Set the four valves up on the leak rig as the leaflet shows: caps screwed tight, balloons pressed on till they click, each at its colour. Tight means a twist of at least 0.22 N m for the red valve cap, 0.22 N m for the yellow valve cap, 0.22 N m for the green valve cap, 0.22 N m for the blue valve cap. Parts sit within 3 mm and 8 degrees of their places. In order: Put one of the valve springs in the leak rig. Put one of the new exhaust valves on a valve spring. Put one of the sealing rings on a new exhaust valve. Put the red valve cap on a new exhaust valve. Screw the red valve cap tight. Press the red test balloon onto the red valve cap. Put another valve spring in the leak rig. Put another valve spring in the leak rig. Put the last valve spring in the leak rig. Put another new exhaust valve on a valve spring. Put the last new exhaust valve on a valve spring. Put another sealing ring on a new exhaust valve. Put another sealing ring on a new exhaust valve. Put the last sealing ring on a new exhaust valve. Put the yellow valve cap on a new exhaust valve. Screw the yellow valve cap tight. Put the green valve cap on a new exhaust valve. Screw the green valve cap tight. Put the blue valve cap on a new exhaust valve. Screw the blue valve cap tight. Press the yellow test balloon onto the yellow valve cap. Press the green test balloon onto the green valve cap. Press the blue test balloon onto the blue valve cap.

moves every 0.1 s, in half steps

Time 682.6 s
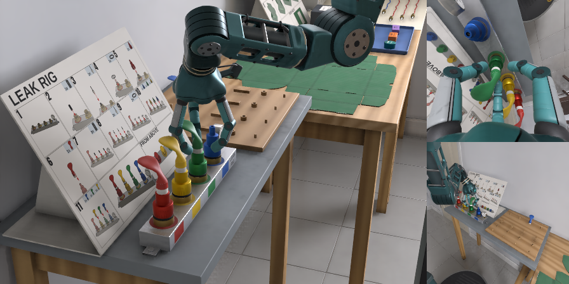C525 R495625520500600500522500402042t500471652i526515652m475514652e559577529

R522498494500494500500
R526498493500490500500
R531492493500484500500
R536488495500478500500
R540482501500472500500
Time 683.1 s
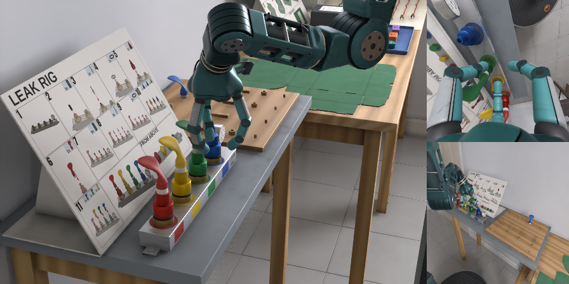C525 R503623519500600500535500406042t500471653i526515653m475515652e566579530

R538480507500470500500
R526486506500480500500
hold
hold
hold
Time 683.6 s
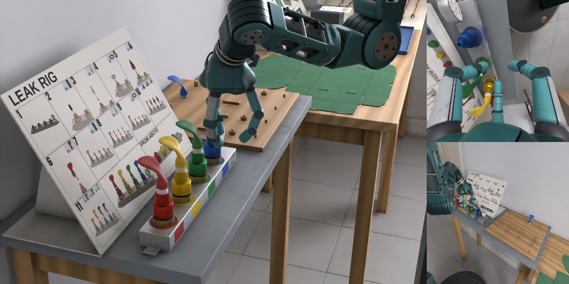C525 R507621520500600500545500411042t500471653i526515653m475515652e572580533

hold
R507496516500498500500t500497500i502501500m498501501
R514492534t500496500i503502500m496502501
R521488556500496500500
R523488572500496500500m498501500
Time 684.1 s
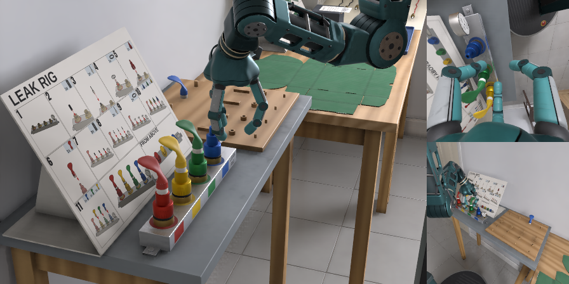C525 R509619526500600500547500412048t500468653i528516653m472516653e576581536

R516490588
R509494601
R504496607500502500500
R503498609502504501500
R499500610502506501500
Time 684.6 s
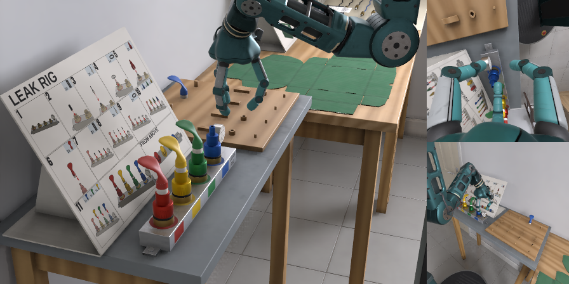C525 R512618554500600499546499411050t500467653i529517653m472516653e582581538

R492500611
R484500610502504501500
R478500608503504499500
R474500606503504499500
R472502607502504501500
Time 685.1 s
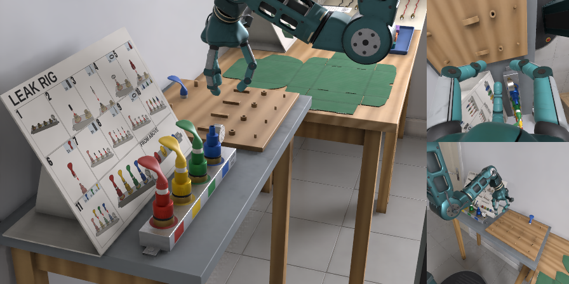C525 R508618579501600499543499410050t500467653i529517653m472516653e574581541

R471502609502504501500
R471502609502504501500
R469502604502504501500
R465506598
R462508595502502501500
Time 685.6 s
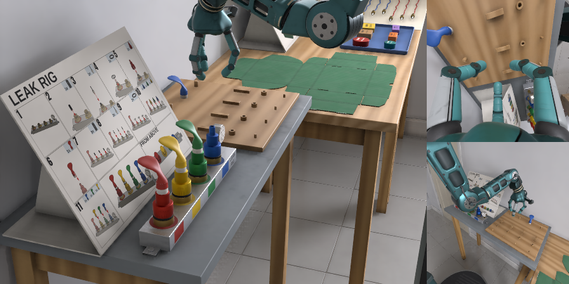C525 R499619608500600499540499408050t500467653i529517653m472516653e560577553

R460508594502502501500
R458508593502502501500
R459508589502504501500
R465510576
R469512561
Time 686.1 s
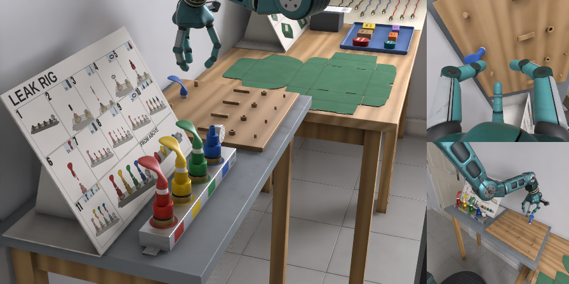C525 R489622630501600499538499408050t500467653i529517653m472516653e546567569

R474514548
R478512539
R484508530
R489506521
hold
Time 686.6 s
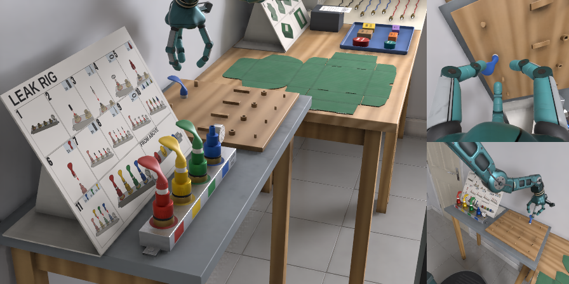C525 R485624638500600499538499408050t500467653i529517653m472516653e540559577

R498500504
hold
hold
R500504500500496500500
R500510500500494500500
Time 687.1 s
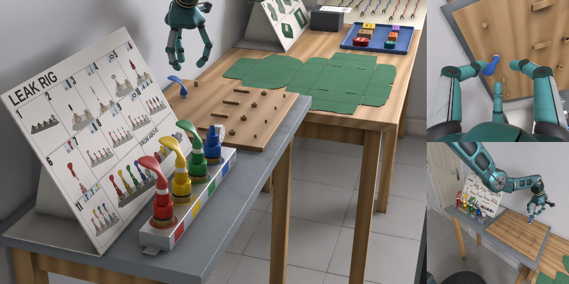C525 R485624638500600500539500408050t500467653i529517653m472516653e540559577

R499514502500492500500
R497516501500490500500
R497516501500488500500
R497516501500488500500
R499514502500490500500
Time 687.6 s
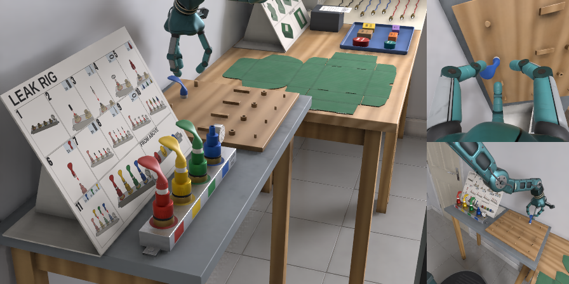C525 R484628639500600500547500412050t500467653i529517653m472516653e539558578

R500510500500494500500
hold
hold
hold
R500502500
R500510500e503512499
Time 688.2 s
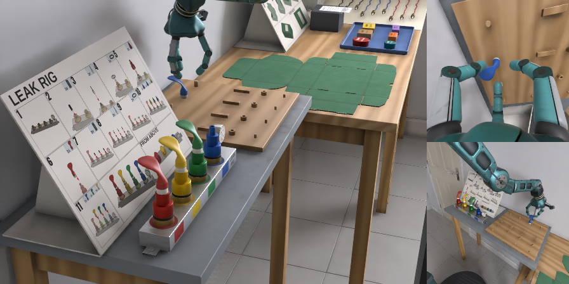C525 R484630639500600500549499413050t500467653i529517653m472516653e539558579

R500526500e503528499
R500542500e503542499
R500546500e500546500
R499540502e503544499
R500524500e503530499
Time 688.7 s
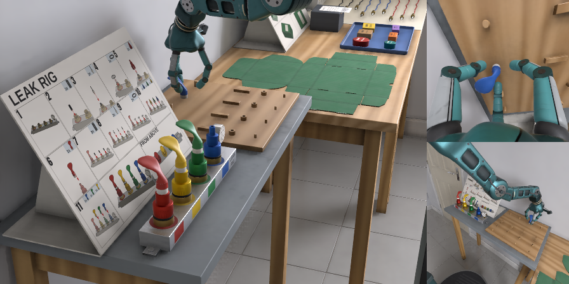C525 R484640639500600500549500413050t500467653i529517653m472516653e539567579

Re503510499
hold
hold
hold
hold
R497502501t500506500i495497500m505497500
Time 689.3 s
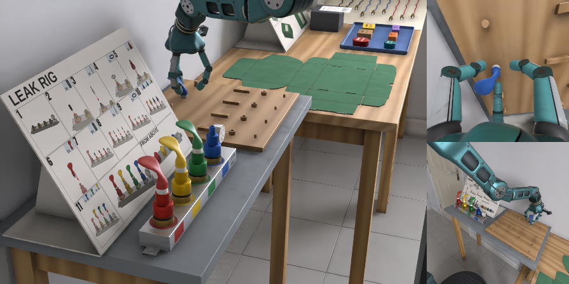C525 R485640639500600500549500413050t500467653i529517653m472516653e540569579

R496504500
R496506500i495497500m505497500
R496508500i498499499m502499499
R496508500t500505499i494497498m506497498
R496508498t500502500i497498500m502499500
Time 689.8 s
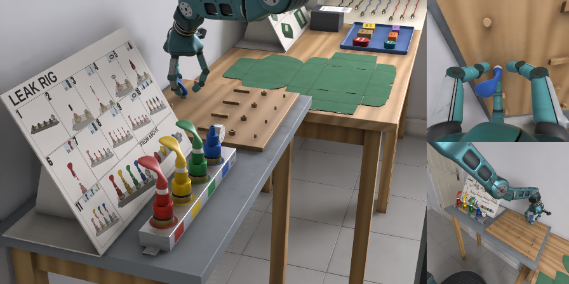C525 R483642639501600500549499413034t500475652i522513652m479512652e538567580

R496508498t500503499i496498499m503498499
R498508499t500500501i500500501m499500501
R500508500
R500506500
hold
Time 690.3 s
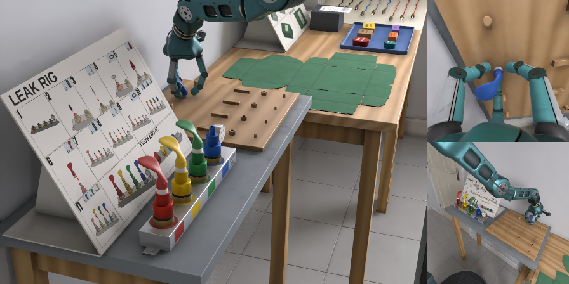C525 R483644639500600500549499413033t500476653i521512653m479512653e537566580

Rt500500499
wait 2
Rt500503500i497498500m503498500
Rt500504500i495497500m505497500
Rt500504500
Rt500505500i495497500m505497500
Rt500504500i495497500m505497500
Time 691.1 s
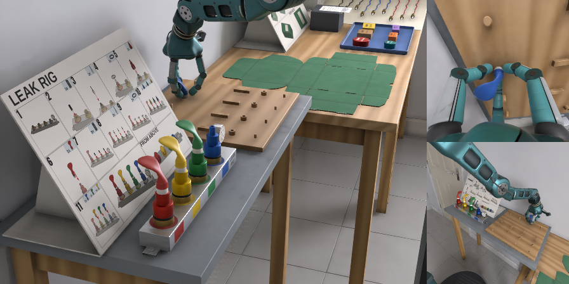C525 R483644639500600500549500413022t500480652i517510653m483510653e537566580

Rt500504501i495497500m505497500
Rt500504500i495497499m500500499
Rt500505500i499500499m500500499
Rt500506500
Rt500501499i496498498m505497498
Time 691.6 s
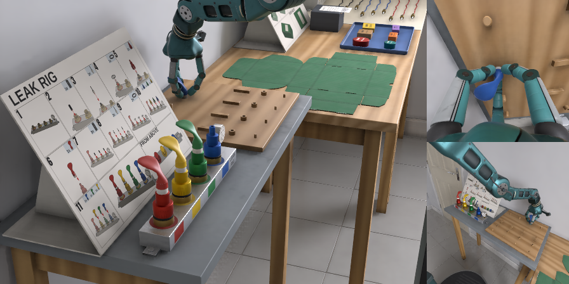C525 R483644639500600500549500413016t500486653i514508653m483510653e537566580

Rt500503498i491495496m510495496
Rt500506496i487493494m513493494
Rt500506497i490495496m510495496
Ri491496496
hold
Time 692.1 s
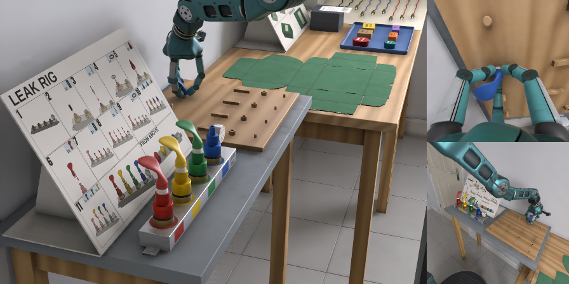C525 R483644639500600500549500413014t500486652i512507653m484509653e537566580

Ri491496496m510495495
Ri491496496
hold
hold
R500496500
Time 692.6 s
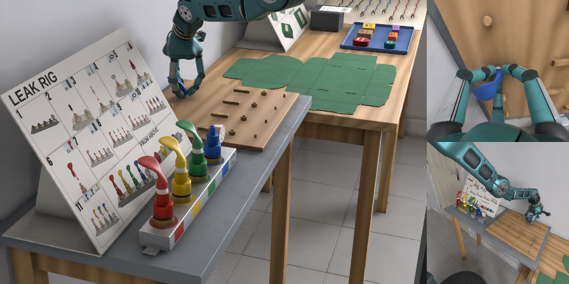C525 R483644639500600500549499413014t500486652i513507653m485509653e537566580

R500482500e503486499
R500466500e503470497
R500454500e503460497
R501456498e503462497
R501466498500498500500i491496496e500458500
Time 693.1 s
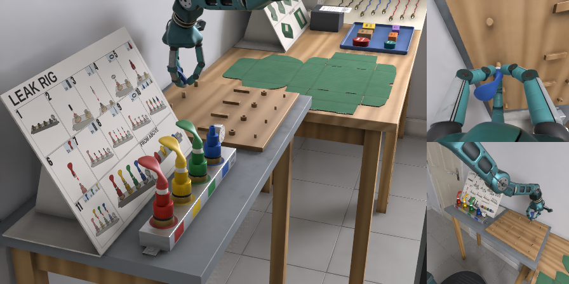C525 R483635639500600500549500413014t500486652i513507653m485509653e538559580

R500484500i491496496e499470502
Ri491496496e499488502
Ri491496495m510495495
Ri491496495m510495495
Ri491497495m510495495
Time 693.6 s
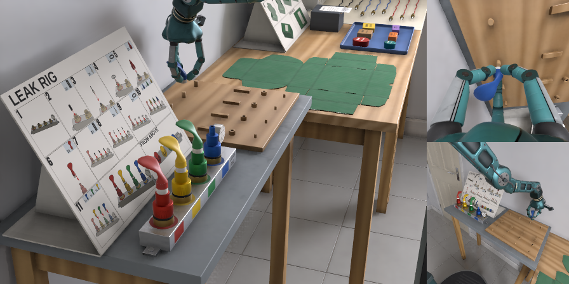C525 R483633639500600500550500414014t500486652i512507653m485509653e537556580

R502498496t500507497i489495495m512494494
R505488489500502500500t500513493i482491490m519490489
R509478478t500517490i476488485m525486484
R514464467t500517490i476488485m525486484
R519456454500502500500t500518490i475488484m527485482
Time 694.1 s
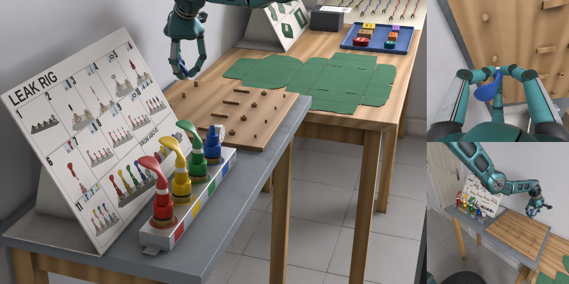C525 R485629635500600500549500413012t500488651i511507652m485509653e541562575

R524458436500504500500t500520488i473486481m530484479
R530468420500506500500t500522486i470485477m533482475
R533476408498506499500t500523485i469484476m534481474
R534480401498508499500i469485476m534481474
R532482399498508499500i469485477m534481474
